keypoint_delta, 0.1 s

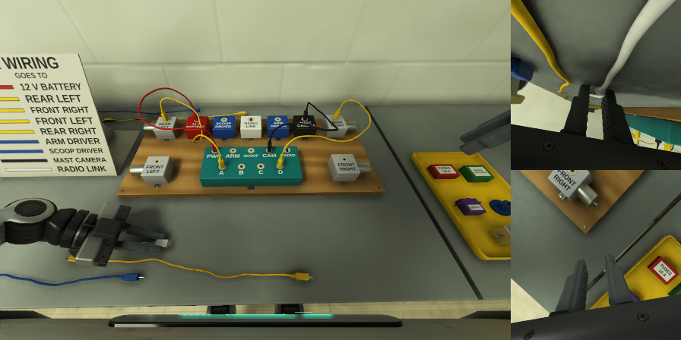R 395 249 249, -26 95 16, 55 0 84, 21. L -219 435 125, 82 57 -1, 1 0 100, 16. Base. Head 0 53. Camera 450, 0 80 60, 100 0 0

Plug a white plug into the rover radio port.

R500500500 L501492502499503481499503513 B500500500 E500500
